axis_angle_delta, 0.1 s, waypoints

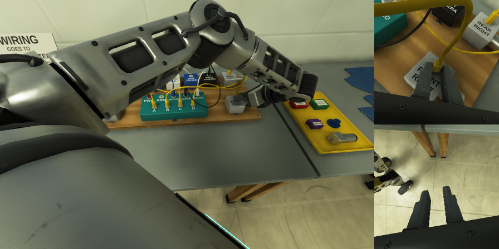R 363 -395 201, 16 25 -95, 84 -54 0, 21. L 558 116 78, 25 69 -68, 94 -34 0, 16. Base. Head 35 53. Camera 101 43 452, 49 34 -80, 58 -82 0

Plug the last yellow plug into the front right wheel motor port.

right position: 0.0 0.0 0.0; rotation: 0.94 -0.13 0.31 0.4
left position: -0.1 -0.7 1.0; rotation: -0.95 -0.22 -0.21 0.7; gripper: 2.1
base: 0.0 0.0 0.0
head: -0.9 0.0
